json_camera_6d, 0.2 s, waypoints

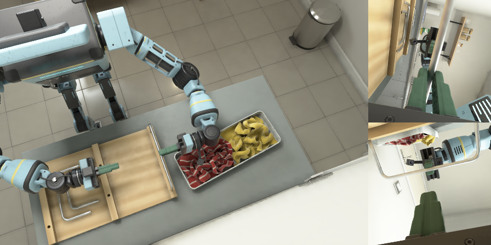R -260 166 1054, 94 -26 20, -32 -89 32, 0. L -86 119 1089, -94 31 -15, 3 -35 -94, 9. Base. Camera 1205, 4 -35 -94
{"right": {"position": [-0.260, 0.166, 1.054], "rotation": [-0.093, 0.364, 0.927, -0.316, -0.894, 0.319], "gripper": 0.000}, "left": {"position": [-0.086, 0.119, 1.089], "rotation": [0.345, 0.884, -0.315, 0.030, -0.346, -0.938], "gripper": 0.009}, "base": [0.000, 0.000, 0.000]}

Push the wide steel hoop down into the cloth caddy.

{"right": {"position": [-0.260, 0.166, 1.054], "rotation": [-0.093, 0.364, 0.927, -0.316, -0.894, 0.319], "gripper": 0.000}, "left": {"position": [-0.085, 0.120, 1.092], "rotation": [0.345, 0.884, -0.315, 0.030, -0.346, -0.938], "gripper": 0.000}, "base": [0.000, 0.000, 0.000]}
